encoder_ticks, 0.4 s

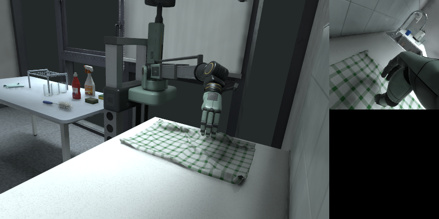R joints 42 98 195 194 -26 -62 38, 683 -645 996, 3 -12 -99, 26 -96 13, 42, tips 15 18 124, 21 75 125, 4 76 125, -13 76 122. Torso joints 559. Camera 869 -1353 1292, -45 84 -30, 87 49 7
2521,3167,195,194,1753,1344,2482,42,15,18,124,21,75,125,4,76,125,-13,76,122,559

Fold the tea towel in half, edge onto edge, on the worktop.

2430,3165,213,213,1713,1241,2606,46,15,17,124,21,77,125,4,77,125,-13,77,122,559
